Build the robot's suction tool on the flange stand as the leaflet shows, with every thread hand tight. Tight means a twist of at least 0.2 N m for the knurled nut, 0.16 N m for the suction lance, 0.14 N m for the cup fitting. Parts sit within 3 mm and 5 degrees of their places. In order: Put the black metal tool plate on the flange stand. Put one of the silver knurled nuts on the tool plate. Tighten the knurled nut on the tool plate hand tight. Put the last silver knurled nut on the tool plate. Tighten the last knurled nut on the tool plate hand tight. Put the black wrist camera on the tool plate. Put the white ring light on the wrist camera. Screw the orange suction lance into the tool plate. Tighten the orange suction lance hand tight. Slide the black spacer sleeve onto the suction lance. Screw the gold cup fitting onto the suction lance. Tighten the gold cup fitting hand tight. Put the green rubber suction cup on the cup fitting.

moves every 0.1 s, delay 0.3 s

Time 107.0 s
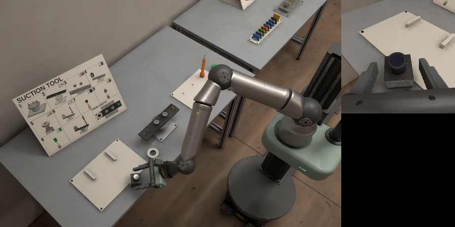C554 R467803383412547495487487598068e552722452

Re500501501
hold
hold
R500500500500500500465
R500500500
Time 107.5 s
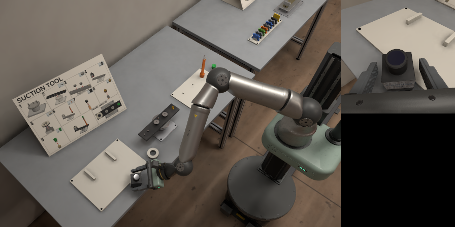C554 R466806383412547495487487598068e551726452

hold
hold
R500498500500500500490
R501488502500502500490
R503476507500504499500
R507472520499510498500e510476507
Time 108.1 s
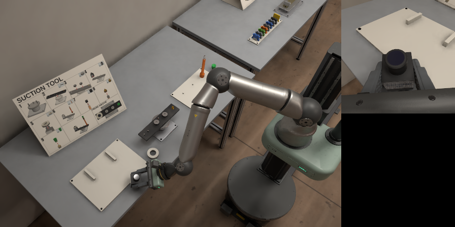C554 R466806383412547495487487598043e551726452

R512475533498516498500e510480511
R515480540497518498500e511481513
R517484543497518498500e512481513
R518488545497519498500e512484514
R518491546497519498500e512486515
